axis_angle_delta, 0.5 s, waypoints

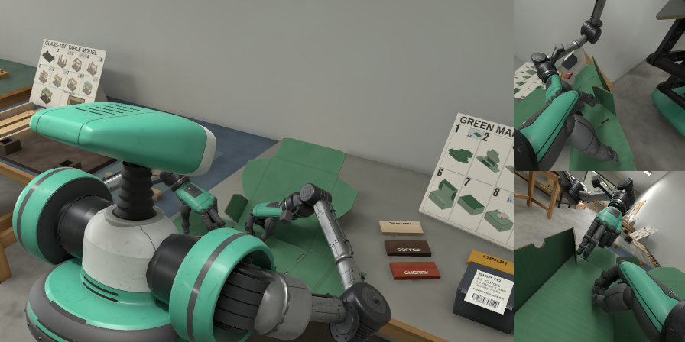R 487 19 820, -14 24 -96, -1 97 25, 2, tips 15 39 125, 24 56 126, 6 56 126, -10 40 66, -22 39 60. L 412 139 839, 0 -13 -99, -2 99 -13, 96, tips 15 10 123, 23 -102 126, 6 -104 125, -10 -40 66, -21 -39 60. Base. Camera -417 -610 1629, 72 50 -48, 56 -83 -2

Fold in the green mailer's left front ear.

right position: -0.1 0.0 -0.9; rotation: -0.59 0.76 -0.27 0.5; gripper: 1.4; thumb: -0.2 -1.3 0.2; index: 0.0 0.0 0.0; middle: 0.0 0.1 0.0; ring: 0.0 0.0 0.0; little: 0.0 0.0 0.0
left position: -0.8 -1.0 -0.2; rotation: -0.12 -0.19 -0.97 1.0; thumb: 0.0 0.0 0.0; index: 0.0 -0.3 -0.1; middle: 0.0 0.1 0.0; ring: 0.0 0.0 0.1; little: 0.0 0.0 0.0
base: 0.0 0.0 0.0
